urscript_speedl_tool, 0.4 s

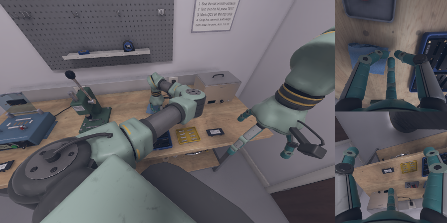R 250 298 173, 0 100 0, -83 0 56, 142, tips 0 -82 147, 71 41 147, -71 41 147. L -69 556 540, 0 100 0, 63 0 -78, 10, tips 0 17 147, 13 -7 147, -7 -4 147. Camera 595, 0 72 70, 100 0 0

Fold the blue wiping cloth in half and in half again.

speedl(in_tool([0.000, 0.000, 0.000, 0.00, 0.00, 0.00]), a=5) # right
rq_move(0) # right
set_thumb([0.000, 0.000, 0.000]) # right
set_index([0.000, 0.000, 0.000]) # right
set_middle([0.000, 0.000, 0.000]) # right
speedl(in_tool([-0.002, 0.000, -0.036, 0.00, 0.00, 0.00]), a=5) # left
rq_move(219) # left
set_thumb([0.000, 0.014, -0.001]) # left
set_index([0.014, -0.009, 0.000]) # left
set_middle([-0.030, -0.018, 0.000]) # left
